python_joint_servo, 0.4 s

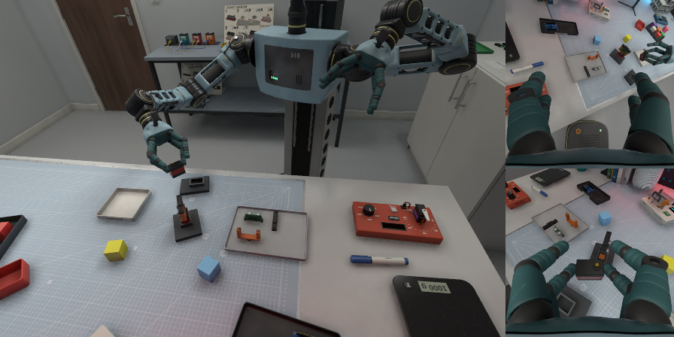R joints 56 24 -33 70 -92 72 -140, 636 -75 175, 26 81 -53, 95 -31 0, 54, tips 19 -35 131, 19 35 131, -19 26 131, -19 -25 131. L joints 87 117 -42 144 -67 68 -45, 358 302 346, 72 -21 -66, 2 -95 32, 112, tips 19 66 131, 19 -66 131, -19 -66 131, -19 66 131. Torso joints 589. Base. Camera 978 471 616, -62 -48 -63, -57 82 -6
right.servo_j([0.976, 0.424, -0.573, 1.216, -1.609, 1.265, -2.449])
right.gripper.move(0.054)
right.move_thumb(0.019, -0.035, 0.131)
right.move_index(0.019, 0.035, 0.131)
right.move_middle(-0.019, 0.026, 0.131)
right.move_ring(-0.019, -0.025, 0.131)
left.servo_j([1.524, 2.036, -0.738, 2.510, -1.164, 1.182, -0.778])
left.gripper.move(0.112)
left.move_thumb(0.019, 0.066, 0.131)
left.move_index(0.019, -0.066, 0.131)
left.move_middle(-0.019, -0.066, 0.131)
left.move_ring(-0.019, 0.066, 0.131)
torso.move(0.589)
base.move(0.000, 0.000, 0.000)

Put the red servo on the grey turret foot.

right.servo_j([0.694, 0.616, -0.561, 1.659, -1.790, 1.039, -2.102])
right.move_index(0.019, 0.035, 0.130)
right.move_middle(-0.019, 0.010, 0.127)
right.move_ring(-0.019, -0.010, 0.127)
left.servo_j([1.525, 2.037, -0.738, 2.510, -1.163, 1.182, -0.779])
